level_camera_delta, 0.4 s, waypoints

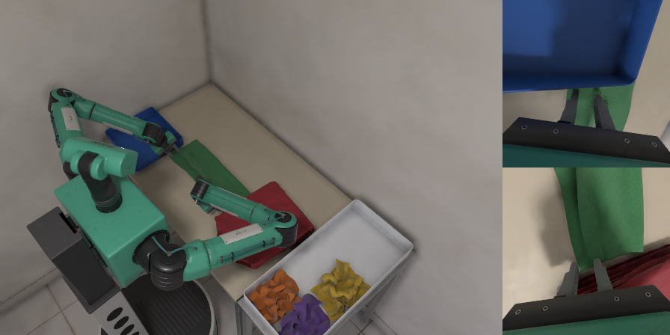R -130 1509 963, 30 92 25, 74 -40 55, 26. L -370 1508 1270, 31 92 26, 73 -40 55, 26. Base. Camera 1543, 0 79 61, 100 0 0

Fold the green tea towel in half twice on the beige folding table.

R490468496489500513505 L494469490489500514500 B500500500
